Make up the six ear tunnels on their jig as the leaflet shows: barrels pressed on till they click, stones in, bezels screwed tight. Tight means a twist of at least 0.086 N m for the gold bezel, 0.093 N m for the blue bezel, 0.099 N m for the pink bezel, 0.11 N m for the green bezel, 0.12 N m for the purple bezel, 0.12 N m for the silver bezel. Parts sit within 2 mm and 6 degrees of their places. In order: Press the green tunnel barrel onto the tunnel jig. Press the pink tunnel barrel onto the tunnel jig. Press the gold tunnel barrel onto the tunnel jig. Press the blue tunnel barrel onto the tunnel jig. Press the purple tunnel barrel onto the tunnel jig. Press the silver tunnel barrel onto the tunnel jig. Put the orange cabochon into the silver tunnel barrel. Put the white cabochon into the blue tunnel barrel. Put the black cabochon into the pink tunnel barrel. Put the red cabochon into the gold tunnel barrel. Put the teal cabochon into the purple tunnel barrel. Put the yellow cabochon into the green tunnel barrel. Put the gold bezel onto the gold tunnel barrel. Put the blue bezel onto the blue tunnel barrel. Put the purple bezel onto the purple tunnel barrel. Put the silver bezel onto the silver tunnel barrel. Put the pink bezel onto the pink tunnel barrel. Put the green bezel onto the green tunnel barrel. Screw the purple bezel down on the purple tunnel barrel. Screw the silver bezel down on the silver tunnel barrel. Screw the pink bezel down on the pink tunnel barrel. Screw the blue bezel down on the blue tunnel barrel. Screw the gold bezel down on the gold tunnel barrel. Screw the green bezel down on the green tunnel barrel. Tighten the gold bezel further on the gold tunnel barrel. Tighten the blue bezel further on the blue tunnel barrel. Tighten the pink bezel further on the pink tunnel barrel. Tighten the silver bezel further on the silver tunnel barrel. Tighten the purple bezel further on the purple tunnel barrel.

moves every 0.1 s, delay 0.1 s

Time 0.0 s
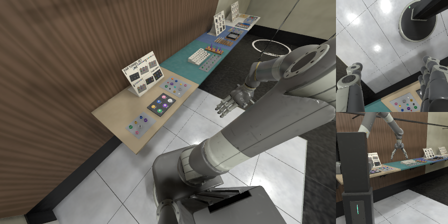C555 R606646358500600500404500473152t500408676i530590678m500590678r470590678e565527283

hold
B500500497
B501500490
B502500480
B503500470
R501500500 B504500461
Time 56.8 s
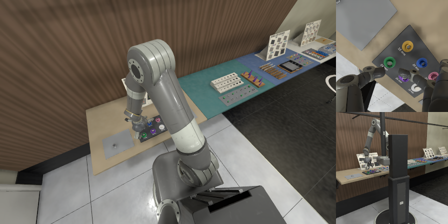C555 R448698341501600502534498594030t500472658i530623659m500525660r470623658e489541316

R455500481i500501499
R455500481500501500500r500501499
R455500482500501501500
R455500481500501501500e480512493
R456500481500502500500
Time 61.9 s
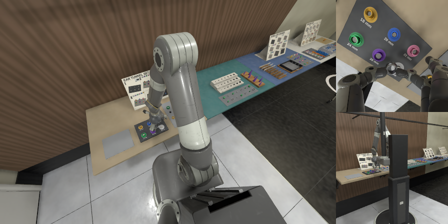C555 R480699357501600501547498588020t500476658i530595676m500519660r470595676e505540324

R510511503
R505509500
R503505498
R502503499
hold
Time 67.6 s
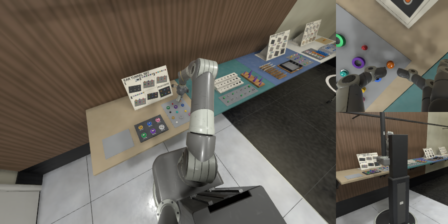C555 R531708434501600502547498588024t500475658i530622659m500522660r470623659e539576356

R498507499
R498509499
R499510499499500500500
R500509500t500505500i500503498m500496500r500502498
R500506500m500495500
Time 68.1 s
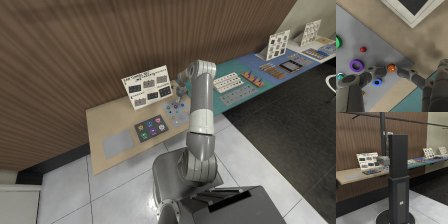C555 R531712433501600501547499588024t500475658i530622659m500522660r470623659e539578358

R500504500t500505500m500495500
Rt500504500m500495500
R500500500t500499500m500499500
Rt500500499i500498502m500496498r500501499
Rt500501498i500493506m500495497r500498502
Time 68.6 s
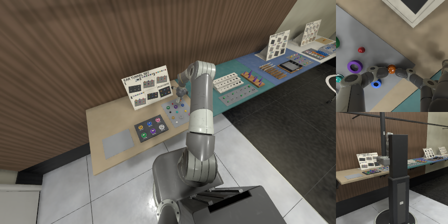C555 R531713434501600501547498588015t500479658i530624657m500518661r470622660e539580358

Rr500495504
R499500499t500503498i500492506r500495504
Rt500503499i500492506r500495504
R500495500i500492506m500496498
R500488499i500492505m500495498r500498501
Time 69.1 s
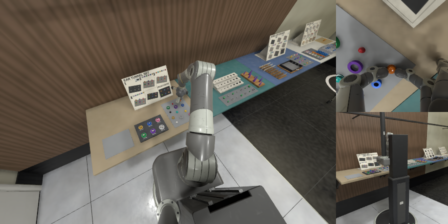C555 R531713433501600501547499588014t500479657i530614665m500516660r470613666e539580358

R497475495t500504499i500492505r500497502
R493466489i500492505r500496502
R485470476499500499500i500492505m500494498
R477482463498500498500i500492505r500501499e488468482
R474492457498500497500e485472483
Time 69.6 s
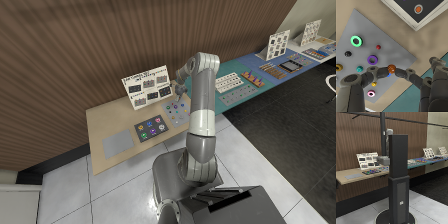C555 R526700425502600501547498588013t500480658i530602673m500516660r470604673e537567352

R474498455498500497500
R473500455498500497500
R472500456498500498500
R472500456498500498500
R474500455498500497500
